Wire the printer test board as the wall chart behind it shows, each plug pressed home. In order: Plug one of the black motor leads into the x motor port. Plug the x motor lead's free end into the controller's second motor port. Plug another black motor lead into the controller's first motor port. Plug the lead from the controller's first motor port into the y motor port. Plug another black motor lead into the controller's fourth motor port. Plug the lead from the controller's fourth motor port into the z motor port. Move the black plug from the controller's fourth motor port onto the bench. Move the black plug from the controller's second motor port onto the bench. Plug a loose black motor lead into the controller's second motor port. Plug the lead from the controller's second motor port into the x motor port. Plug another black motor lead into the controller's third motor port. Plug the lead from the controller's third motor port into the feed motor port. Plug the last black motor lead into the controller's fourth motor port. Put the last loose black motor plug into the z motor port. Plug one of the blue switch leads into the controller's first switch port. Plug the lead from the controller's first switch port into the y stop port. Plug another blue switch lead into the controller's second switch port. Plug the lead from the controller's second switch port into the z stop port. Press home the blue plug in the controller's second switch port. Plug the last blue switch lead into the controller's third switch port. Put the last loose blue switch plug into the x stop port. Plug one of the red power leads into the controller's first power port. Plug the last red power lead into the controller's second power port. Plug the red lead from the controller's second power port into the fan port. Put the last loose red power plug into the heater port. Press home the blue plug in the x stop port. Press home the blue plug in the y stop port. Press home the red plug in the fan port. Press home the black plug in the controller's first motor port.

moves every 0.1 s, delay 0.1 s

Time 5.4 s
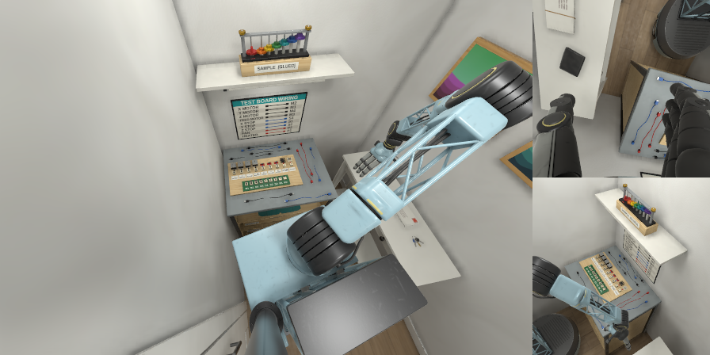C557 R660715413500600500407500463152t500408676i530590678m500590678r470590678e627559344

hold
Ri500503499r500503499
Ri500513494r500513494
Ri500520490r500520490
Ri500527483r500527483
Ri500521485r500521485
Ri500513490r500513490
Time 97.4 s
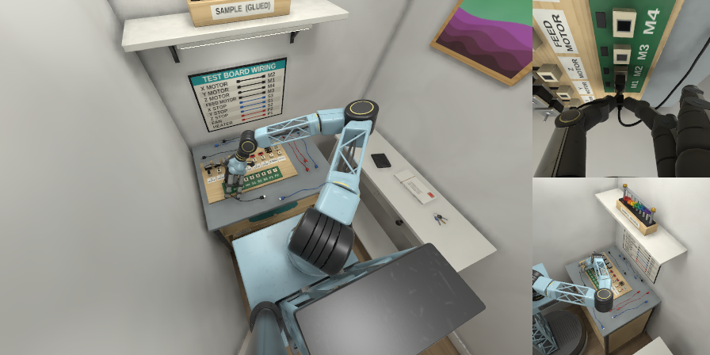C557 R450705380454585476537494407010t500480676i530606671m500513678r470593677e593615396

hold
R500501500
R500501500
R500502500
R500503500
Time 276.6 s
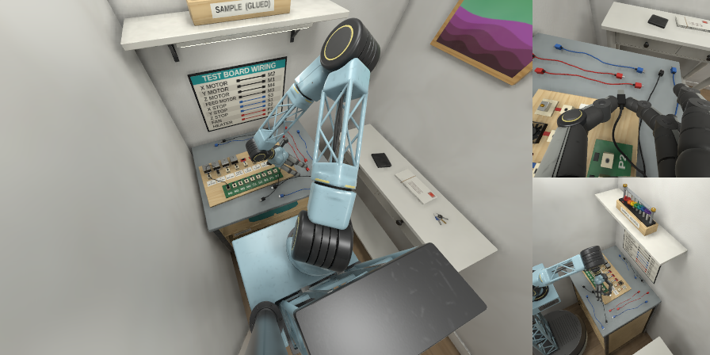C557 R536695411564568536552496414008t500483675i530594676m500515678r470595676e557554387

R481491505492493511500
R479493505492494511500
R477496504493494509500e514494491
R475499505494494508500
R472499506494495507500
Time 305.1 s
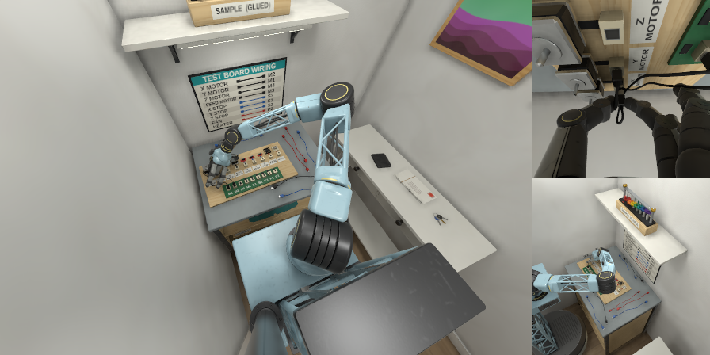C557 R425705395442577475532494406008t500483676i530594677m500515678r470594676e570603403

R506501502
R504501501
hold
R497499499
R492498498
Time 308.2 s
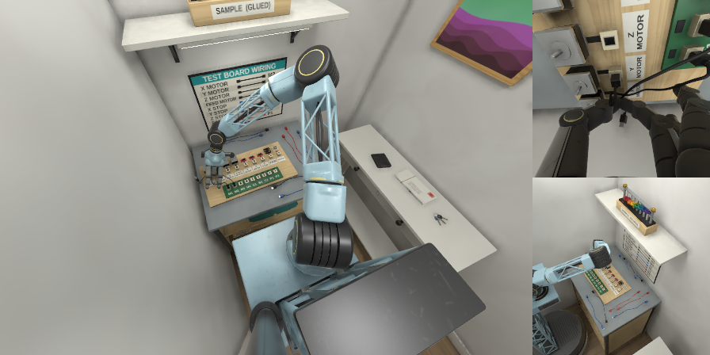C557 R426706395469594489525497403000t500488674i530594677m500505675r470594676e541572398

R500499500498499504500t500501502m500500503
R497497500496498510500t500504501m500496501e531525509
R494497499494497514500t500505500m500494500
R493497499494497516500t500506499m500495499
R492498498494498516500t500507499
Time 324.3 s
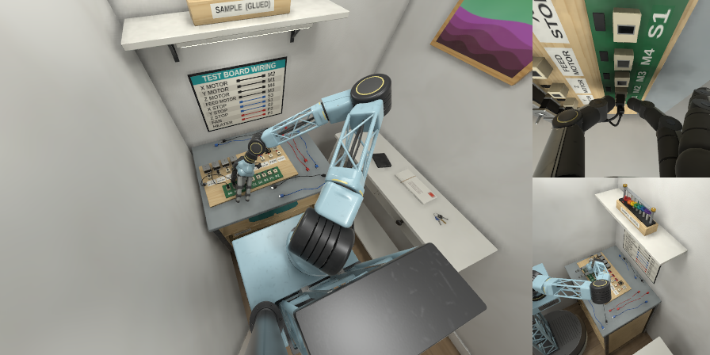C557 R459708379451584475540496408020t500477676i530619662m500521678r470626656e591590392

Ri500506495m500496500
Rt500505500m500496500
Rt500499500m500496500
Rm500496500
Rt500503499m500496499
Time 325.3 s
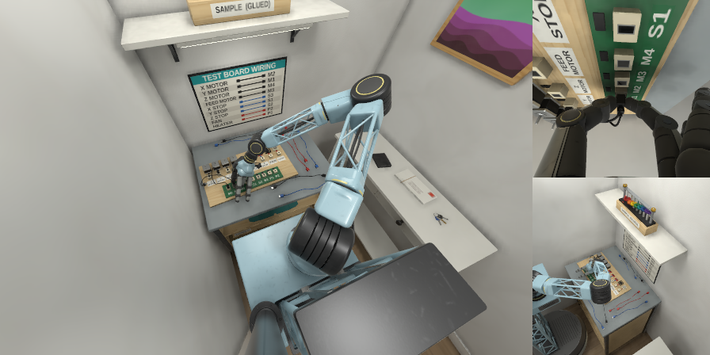C557 R459708379451584475540496408009t500482675i530619662m500514677r470619662e591590392

Ri500494504r500494505
Ri500499501
hold
Ri500503498r500498501
Rr500496502
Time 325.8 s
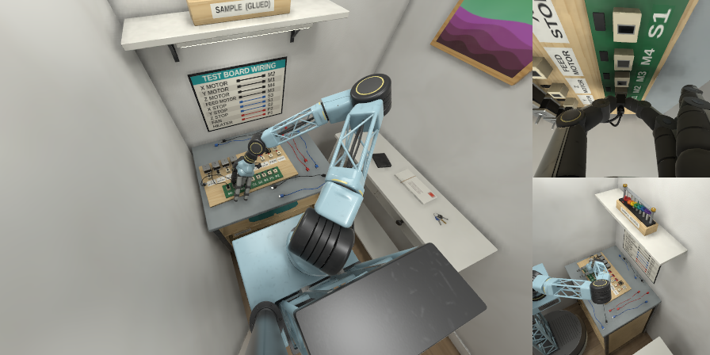C557 R459709379451584475540496408009t500482675i530607671m500514677r470609670e591590392

R500500500t500519492m500472486r500496503
R500501500t500522490m500467482r500495503
R500502500t500523489m500466481r500497501
R500503500r500501499
R500504499r500499500
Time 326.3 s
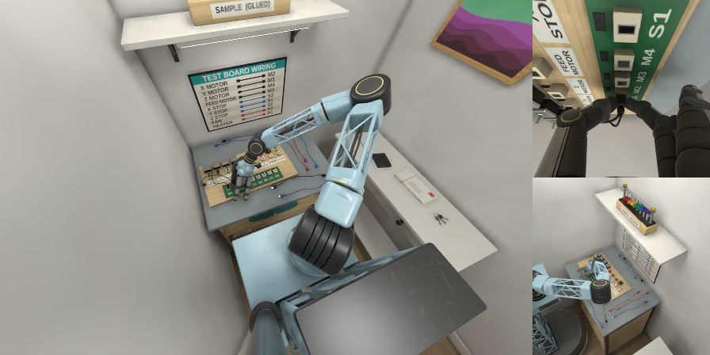C557 R458709379451584475540496408008t500483675i530606672m500514677r470602673e591590393

R500504499t500522490r500496502
R500504499
R500504500m500465481r500496502
hold
R500503500
R500501499m500466481r500498501
R500500499
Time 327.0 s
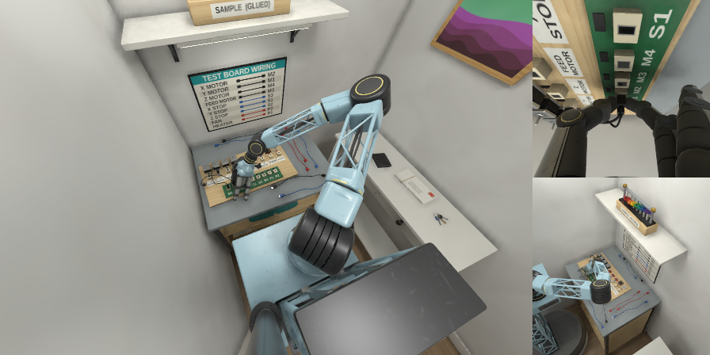C557 R458709379451584475540496408008t500483675i530606672m500515677r470598675e591590393

R500499499
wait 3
R500500499t500511495i500501499m500482492
R500501499t500501500i500501500m500499500
R500500500t500499500i500501500m500501500
R500499500
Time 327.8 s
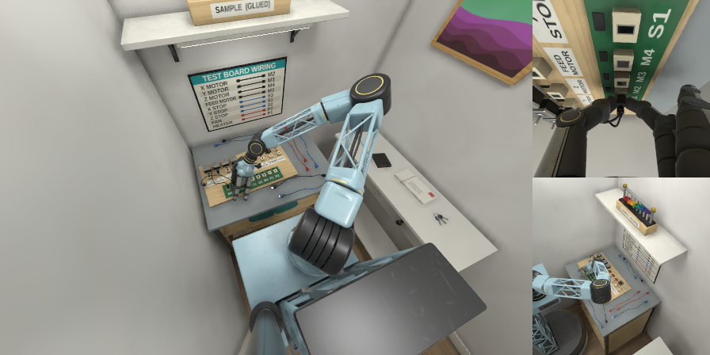C557 R459709379451584475540496408011t500482675i530605672m500516678r470596676e591590393

R502497500t500500499
R504493501t500499500m500500499
R505488503m500501499
R507483505
R512474507t500495500i500506496m500506501r500507497
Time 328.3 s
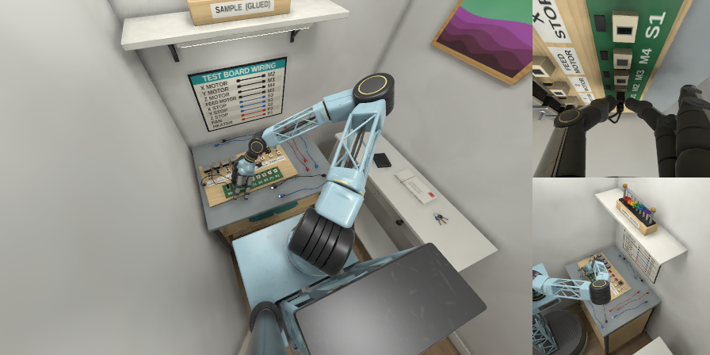C557 R460706379451584475540496408013t500480675i530605672m500517677r470596676e593589391

R515468507t500492500i500512491m500509501r500516491
R511477505i500509494r500516490e519495487
R504491502i500513490r500512492
Rr500511491
Ri500509492r500510491
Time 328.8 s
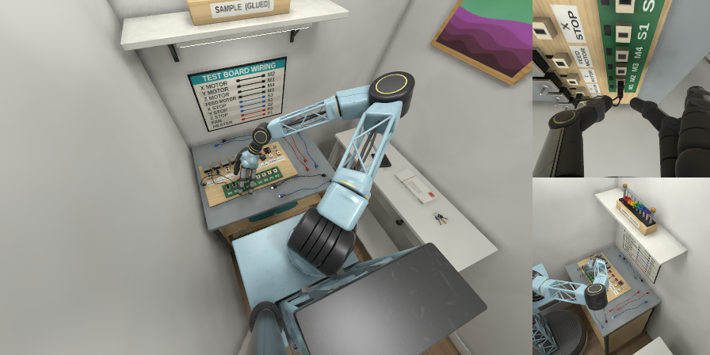C557 R465695382452584476540496408029t500473675i530615665m500525678r470613666e601585385

R499498500501500500500i500505495r500508493
R492490500501501497500
R482481500502502493500i500502498
R468478498502503490500
R458481497503503490500
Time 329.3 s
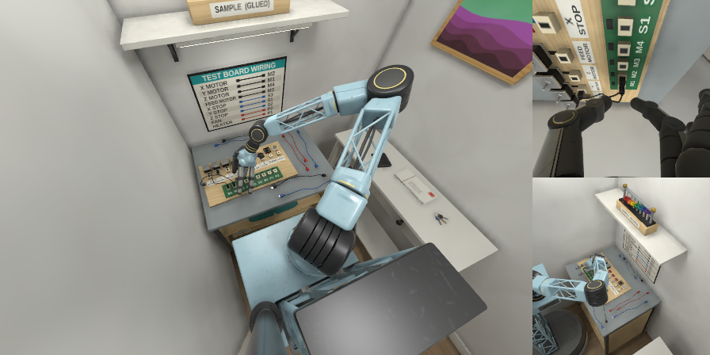C557 R460690382456587478538496408031t500472675i530624657m500526678r470624657e589573387

R454488499502503490500e432468512
R455494501502503491500
R455502505502502493500
R455508506502502494500
R456514507502502494500e443506512
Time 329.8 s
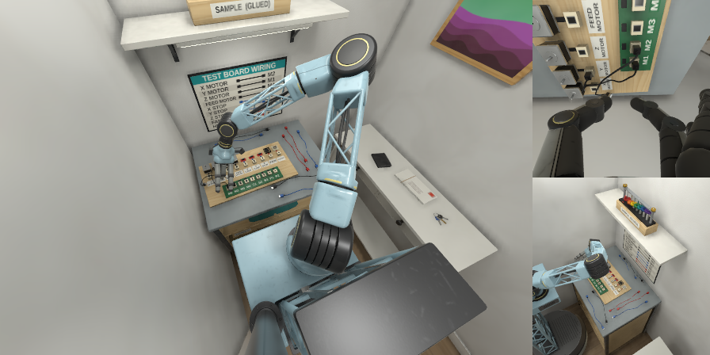C557 R440686382469593482533493406031t500472675i530624657m500526678r470624657e561564392

R459518506502502495500
R466522502502502496500
R473524497502502497500i500501500
R482527495
R488529494501500499500
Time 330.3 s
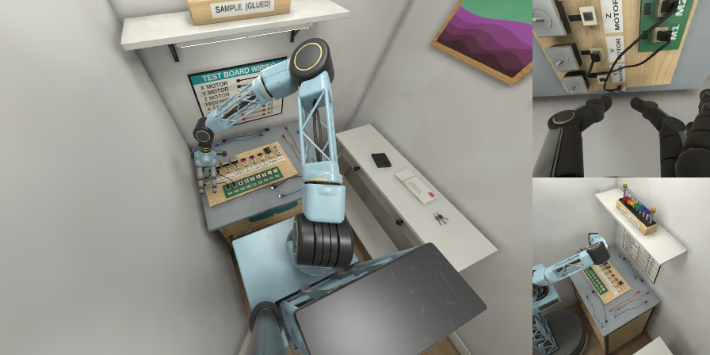C557 R420696384477596485529493405031t500472675i530625657m500526678r470624657e535569397

R494523496
R496514497
R498506498
hold
hold
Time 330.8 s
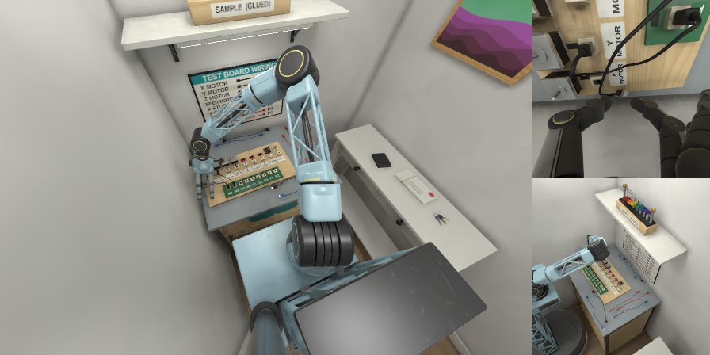C557 R416706382478596486529493405031t500472675i530625657m500526678r470624657e526573398

hold
R499505499500500501500t500499500
R498511499t500500501
R497514498e494510504
R496511498
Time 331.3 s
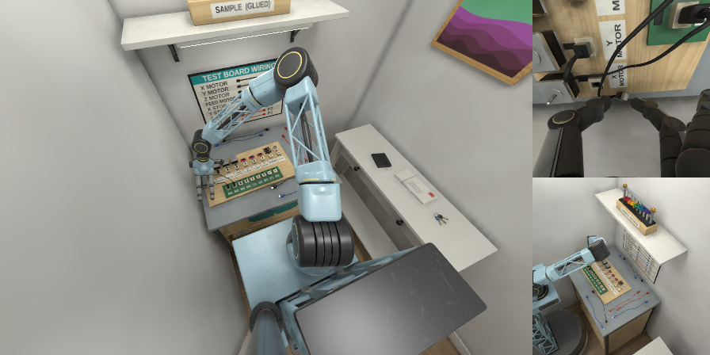C557 R416710382477596486529493405031t500472676i530625657m500526678r470624657e525575399

R497509499
R498507499500501500500
R499505499
R500503499
hold
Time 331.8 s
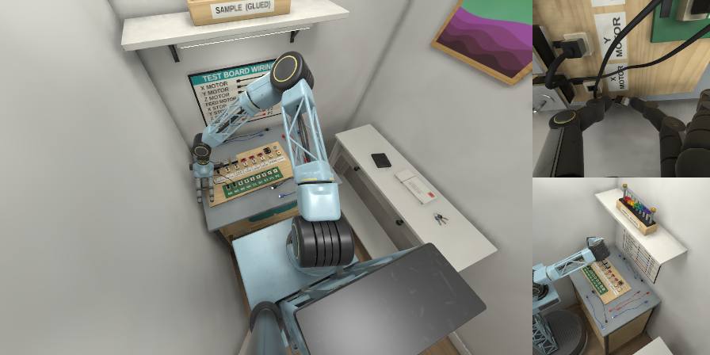C557 R414713381477596486528493404031t500472676i530625657m500526678r470624657e523577399

hold
Rt500500499
Rt500503499m500499500
Rt500505500m500496500
hold
R500501499t500505500m500496500
Rt500506500m500496500
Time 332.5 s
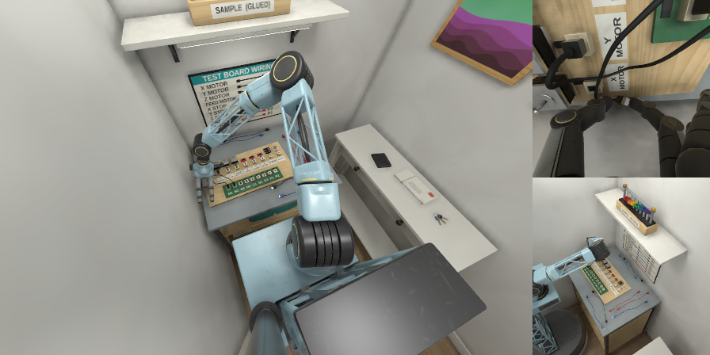C557 R414713381477596487528494404025t500474676i530625657m500523678r470624657e523577399

Rm500496500
Rt500506499m500496500
Rt500507499m500495500
hold
Rt500506500m500495500
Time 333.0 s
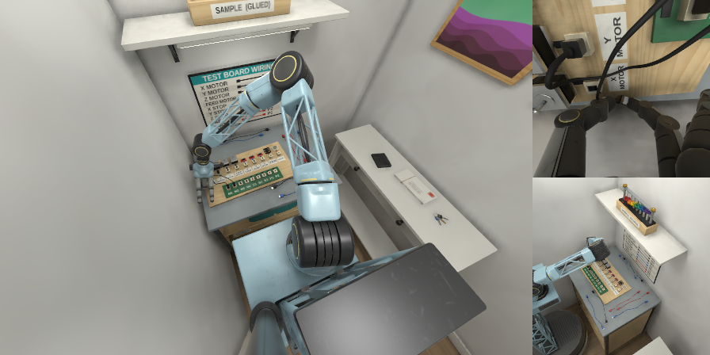C557 R414713381477596487528494404014t500480676i530625657m500517678r470624657e523577399

Rt500503499i500499501m500496499
Rt500508497i500496504m500489496r500495504
Rt500513495i500493506m500482492r500493506
Rt500513495i500491507m500482492r500492506
Ri500491507r500492506
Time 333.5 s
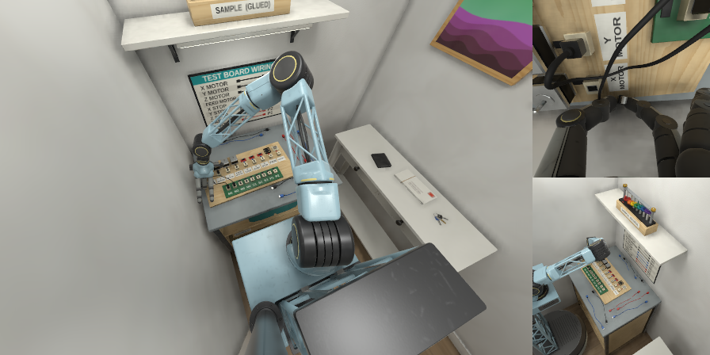C557 R414713381477596487528494404009t500481676i530616664m500514677r470618662e523577399

Ri500494504r500492506
R500500499i500497502r500492505
R501498499r500492505
R502494500r500492505
R505490500t500509497i500502498m500488496r500492505
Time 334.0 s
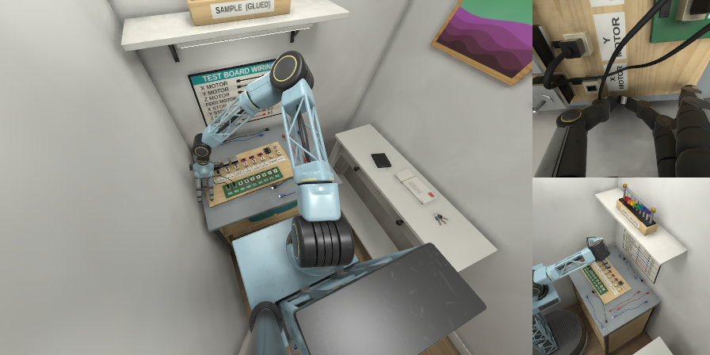C557 R415713381477596486528493404009t500482676i530605672m500514677r470607670e523577399

R508487498t500506498m500493498r500492504
R511485496i500504497r500493503
R511485495m500492497r500496502
R509488496r500499501
R506491497e509496498
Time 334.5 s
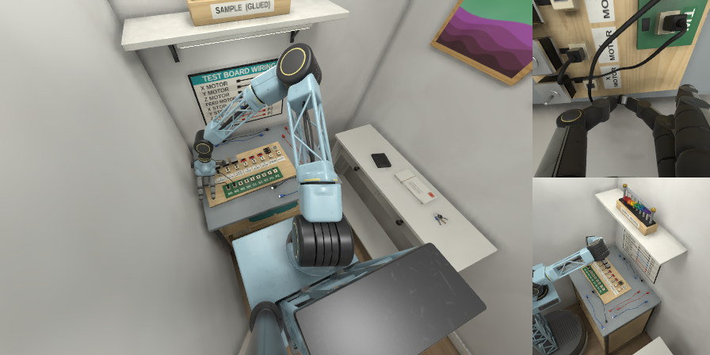C557 R419706380477596486528493404010t500481676i530603674m500515678r470597675e528571397

R503495498
hold
hold
hold
R504494496499498500500
R507488491499496500500
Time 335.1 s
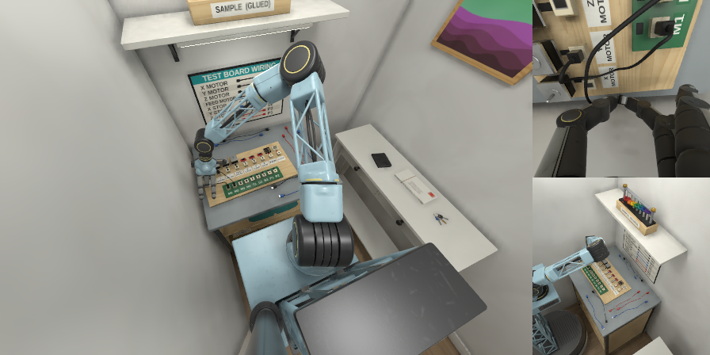C557 R420704379477596486528493404010t500481676i530603674m500515678r470597675e530570397

R512480484498493501500
R516477478498491501500
R520479476497491501500t500507498i500507496m500491497
R522484476495492501500t500508497i500506496m500489496r500499500
R526490477492496502500t500509497m500487495e538511504
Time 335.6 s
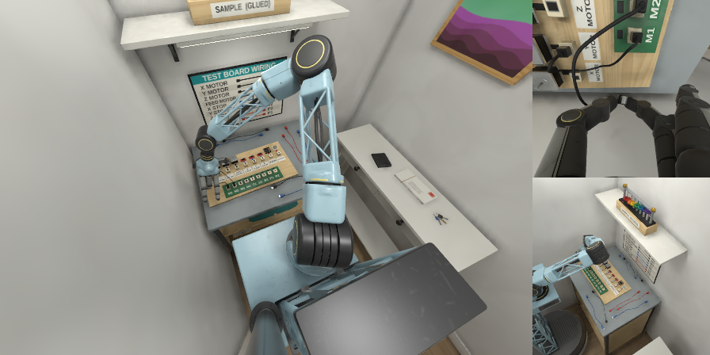C557 R428694369477595480541491409010t500481676i530604673m500515678r470597675e542566395

R531493478490500503500t500510496m500485494r500498500
R536495479488502504500t500511495i500503498m500484493
R538497479488502503500t500512495m500482492
R537499482487503503500r500500501
R536500484487503503500
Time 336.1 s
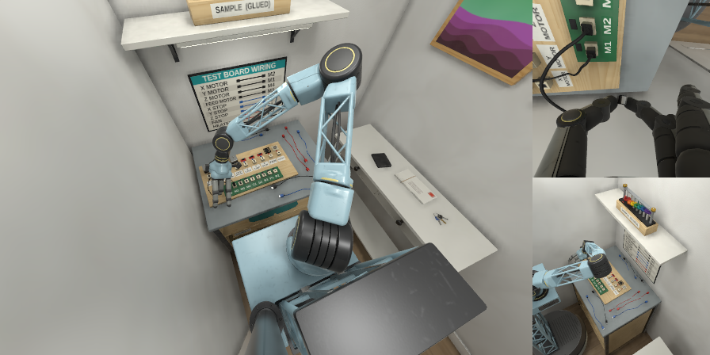C557 R445691357472589464542477412009t500482676i530604673m500514678r470595676e567574395

R535500490487505503500
R534500494487507503500
R532501497486509502500
R532502499486509502500
R533502501486509502500
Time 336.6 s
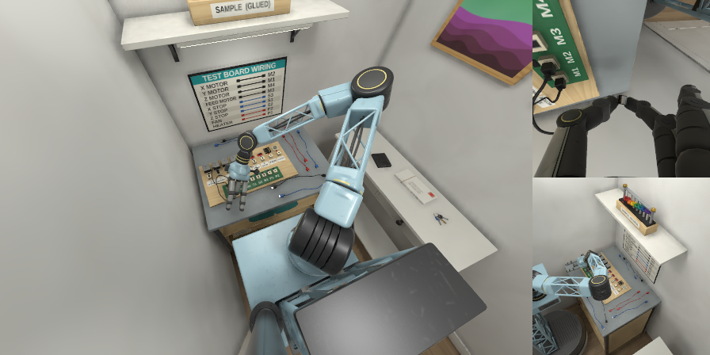C557 R462691353463577449532459415009t500482676i530605673m500514678r470595677e596590390

R533502503486510502500
R534504503486510501500t500511496m500484494
R533505504486510501500t500512496m500483493e547535472
R531506504486509501500
R530506504486509502500t500512495
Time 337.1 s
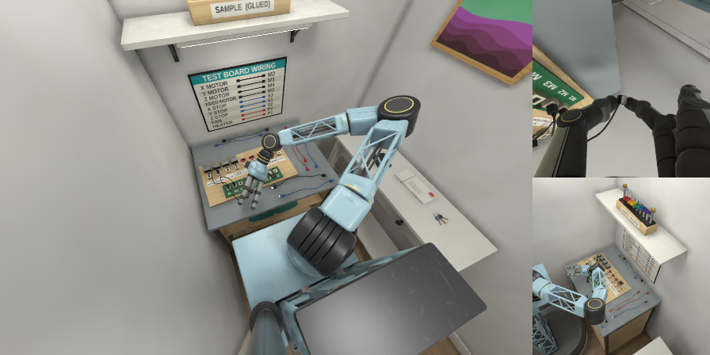C557 R478692354451564440520442421009t500482676i530605672m500514678r470595677e617603379

R528507504486509502500t500511496m500484494
R528506505486510502500t500512495m500483492
R528506505487510501500t500508497m500488495r500499500
R528505505487510501500t500507497m500489496
R528506505487510502500t500505498m500492497r500501499
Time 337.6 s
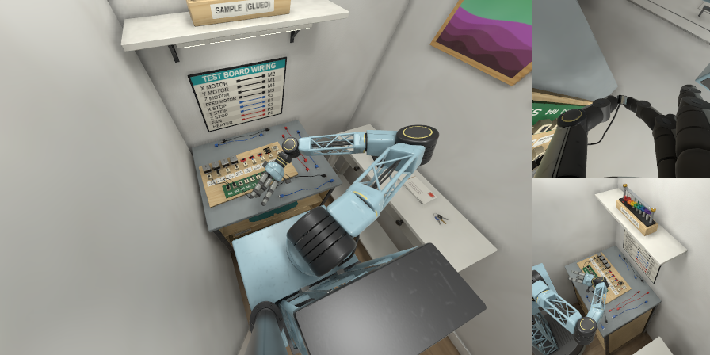C557 R492695356438546436510424435009t500482676i530605672m500515678r470594677e635618363

R528506506487510502500i500504497r500502499
R528505506487510502500t500506498r500503499
R528504506487510501500i500505497
R528505505486510501500
R530505507486510502500
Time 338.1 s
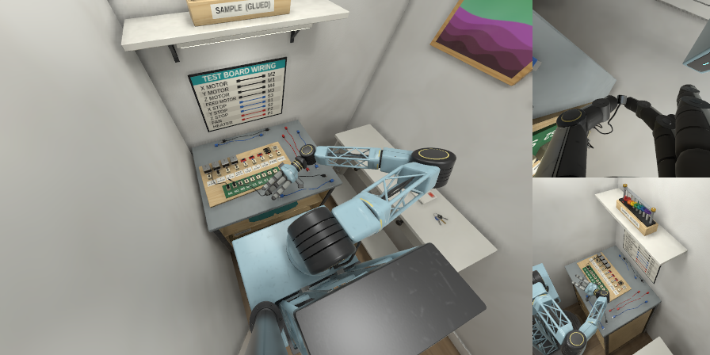C557 R507697360425530440502412453010t500482676i530604673m500515678r470597676e648627345

R533506508487510502500m500491497
R536506507488510502500m500492497
R529506505489509502500
R515505503490507502500t500507497m500490496r500499500
R490505499492502501500t500508497i500500499m500488496
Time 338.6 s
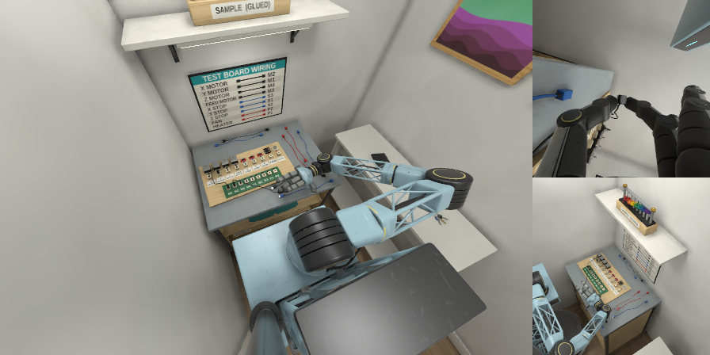C557 R524699364414513451499403477010t500482676i530608670m500515678r470597676e655634327

R468505495495497500500t500506498m500492497r500499500
R457505493498494499500
R459505492499493499500m500491497r500501500
R465506493501494499500t500508497m500489496r500501500
R470507495501495499500t500509496m500488495r500499500
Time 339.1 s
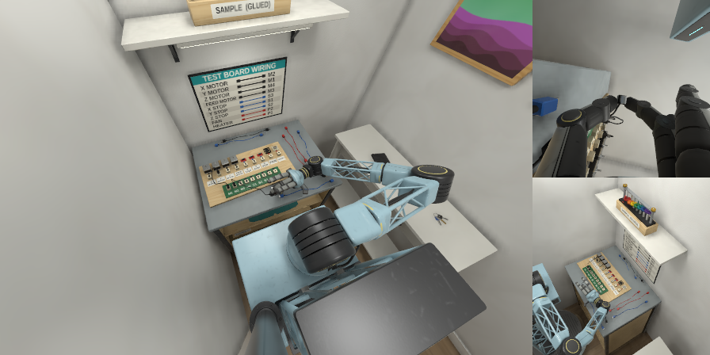C557 R510702361417510445499401483010t500482676i530603673m500515678r470596676e649639339

R478505497501496499500t500508497i500505497m500489496
R486504498t500506498m500491497r500498501
R493502499501499499500i500505496m500492497r500501500
hold
Ri500503498r500502499
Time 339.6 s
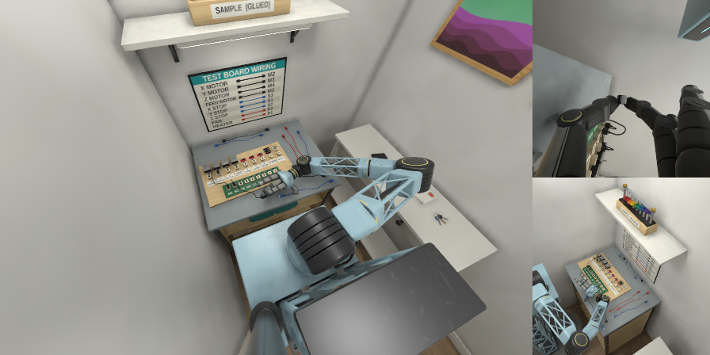C557 R500704359421511440499402482010t500482676i530606672m500515678r470595676e643642350

hold
Rt500504499i500504497m500494498
R500500499t500501499i500499500m500498499r500499500
R501500498t500499500i500498501m500501500
R501500497
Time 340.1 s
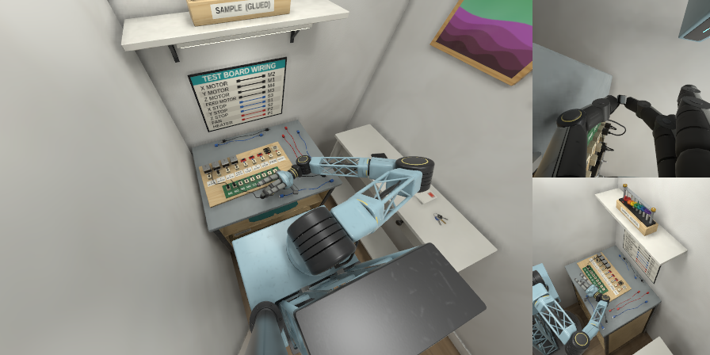C557 R500704359421512440499402482011t500481676i530601674m500516678r470596675e643641350

R501501498
R501502498504501495500
R501504499508502490500t500498500i500507496m500503500r500504499
R500505499511502487500t500493500i500509495m500507500r500509496
R499507499511503486500t500491500i500514491m500509500r500515491
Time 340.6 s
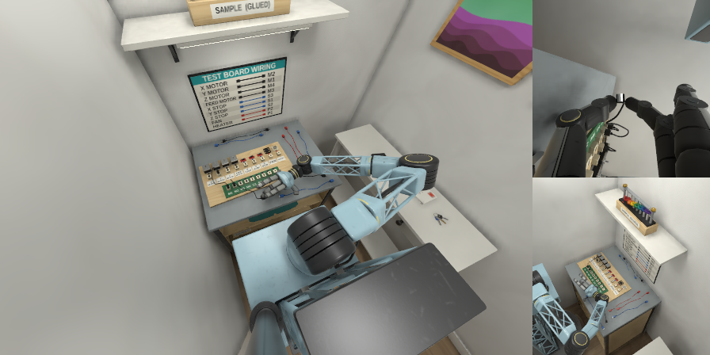C557 R500705358421520442492403476014t500480676i530600675m500517678r470597675e644635350

R499507499511503486500t500494500i500516488m500506500r500516490
R499507498510502486500t500498500i500512491m500502500r500516489
R499508499510502487500r500512492
R499508500510503487500r500509493
R501506499509502489500i500505496
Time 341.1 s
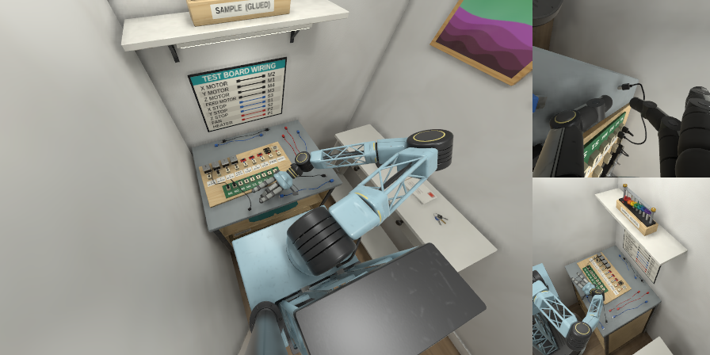C557 R500711358428551453467415459028t500473676i530615665m500525678r470621660e638607358

R503503500507501491500i500505496
R509501503506501493500i500505496r500501499
R514499504505501493500i500505495
R518497506505502494500i500505496
R519495507505501494500i500505496
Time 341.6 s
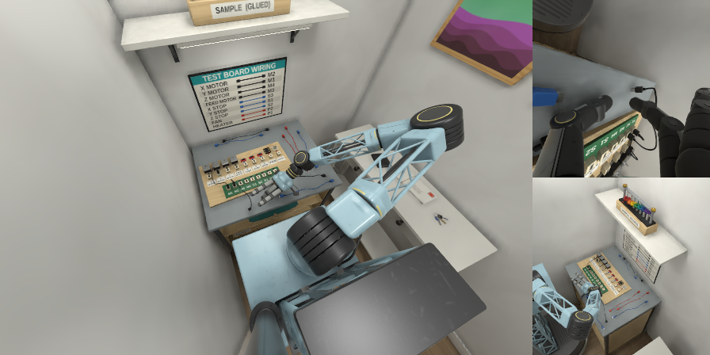C557 R503712359435565461455425451028t500473676i530621661m500524678r470624658e633593360

R521491507505501494500
R519487506505501492500i500503497
R516481505507502490500i500501499e487452485
R511478503508502490500e484451484
R506485501505501494500
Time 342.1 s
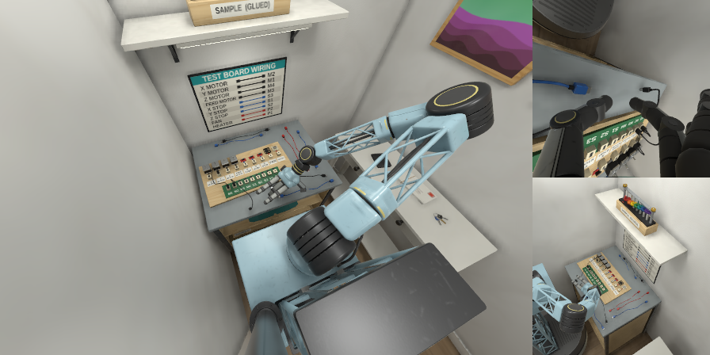C557 R513707362443576470445437446028t500473676i530625657m500524678r470624657e629573353

R502494500
hold
hold
R499500500
hold
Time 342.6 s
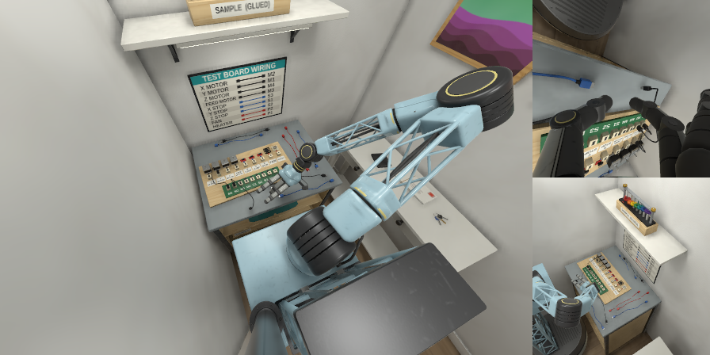C557 R515703363447581474441443443028t500473676i530625657m500524678r470624657e627565351

hold
hold
R496496498501500497500t500498500m500503500
R492492496501500493500t500494500m500506500
R485486493501500489500t500491500m500509500e455459514
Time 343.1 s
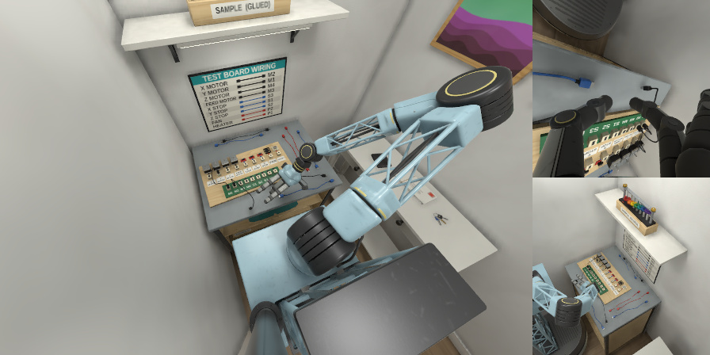C557 R513702362449582474439444443030t500472676i530625657m500526678r470624657e620559353

R480484492500500486500t500489500m500511500e445456515
R478484491500500485500t500488500m500512500e438457516
R477487491500500484500t500489500m500511500e435462515
R477490491500500485500e438469515
R477494492500500486500e441477515
